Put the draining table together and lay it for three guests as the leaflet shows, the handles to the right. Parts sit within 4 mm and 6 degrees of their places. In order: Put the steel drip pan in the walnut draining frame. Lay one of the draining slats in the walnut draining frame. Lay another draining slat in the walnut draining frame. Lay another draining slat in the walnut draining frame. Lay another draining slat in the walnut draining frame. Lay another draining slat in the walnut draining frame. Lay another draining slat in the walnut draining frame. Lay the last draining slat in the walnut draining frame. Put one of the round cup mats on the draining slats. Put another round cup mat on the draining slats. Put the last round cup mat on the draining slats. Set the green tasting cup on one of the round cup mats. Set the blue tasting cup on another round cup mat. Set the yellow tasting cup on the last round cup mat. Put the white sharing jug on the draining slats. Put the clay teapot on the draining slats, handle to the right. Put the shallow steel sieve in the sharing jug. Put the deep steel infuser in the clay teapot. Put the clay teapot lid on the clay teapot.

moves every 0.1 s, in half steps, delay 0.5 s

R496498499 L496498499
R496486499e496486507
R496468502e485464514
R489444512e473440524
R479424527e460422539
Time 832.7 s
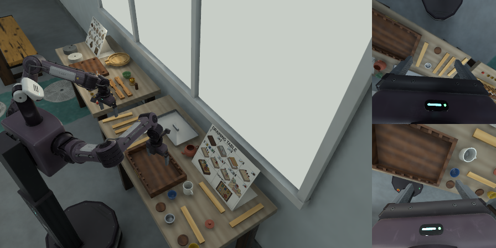C543 R464803499500600500583500444110e425719437 L386779570500600500417500556110e306692564

R466424547e465430546
R453440568e482454551
R447462584
R444480590
R443492591
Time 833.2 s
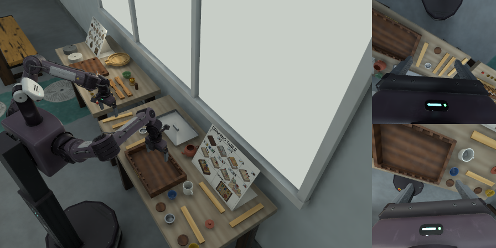C543 R463794501500600500583500444110e421712440 L386779570500600500417500556110e306692564

R442498590
R445502583e514500560
R453506571e522512554
R465508552e519516541
R478510531e513510528 L499500499
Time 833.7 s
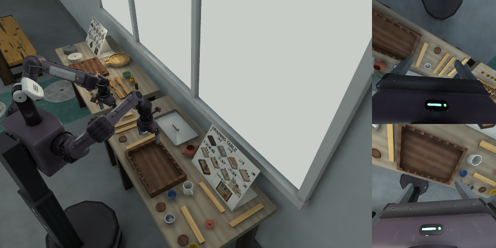C543 R450783522500600499583500444110e416699453 L386779570500600500417500556110e306692564

R490506515
R495502503
R496498499501500499500
hold
hold
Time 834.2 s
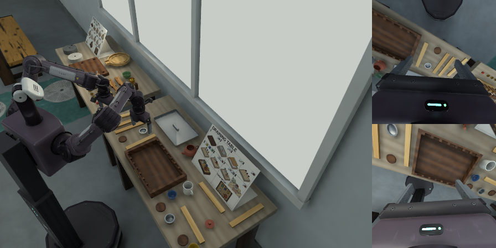C543 R438784541500600499583500444110e420700468 L386779570500600500417500556110e306692564

hold
hold
R496498499
hold
hold
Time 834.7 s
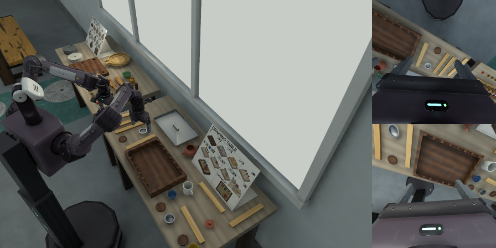C543 R437785542500600500583500444110e420700469 L386779570500600500417500556110e306692564

hold
B502499497
B506496487
R499498499 B512492475
B518488463
B522484452
B526481443
B530479436
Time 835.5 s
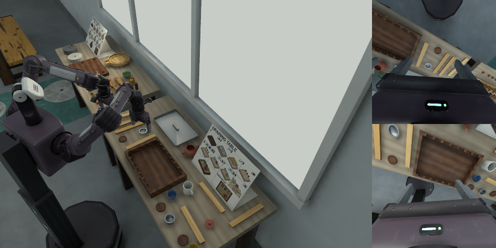C543 R437785542500600500582500443110e421700469 L386779570500600500417500556110e307692564

B533477430
B534475426
B534474425
B534475425
B533476428
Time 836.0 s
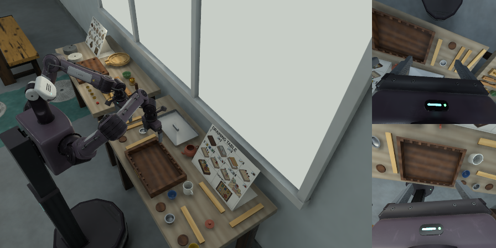C543 R459785524500600500571500430110e428700456 L413779560500600500429500570110e331693568

B530478434
B527480441
B523484450
B518487460
B513491471
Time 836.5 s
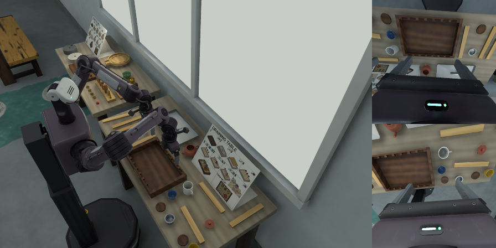C543 R483785490500600500551500414110e437700431 L449779537500600500449500586110e374692565

B508495484
hold
hold
hold
hold
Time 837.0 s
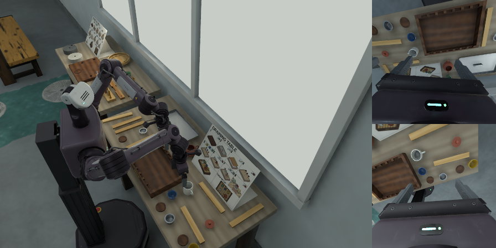C543 R497785457500600500531500405110e438700410 L473779510500600500469500595110e405692556

hold
hold
hold
hold
hold
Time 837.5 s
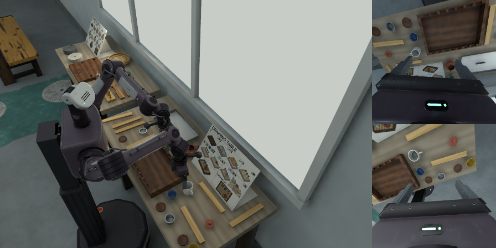C543 R497785455500600500529500404110e438700408 L474779509500600500471500596110e409692554

hold
L499502523500490500500
L500506548500478500460
L503516578500464500460
L505526600500454500460
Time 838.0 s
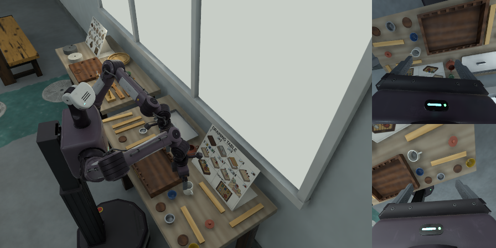C543 R497785454500600500529500404110e438700408 L475779508500600500471500596110e410692554

L502534612500448500500
L504536613500446500460
L505536612500448500460
L504538610501448499466
L504540610501448499500
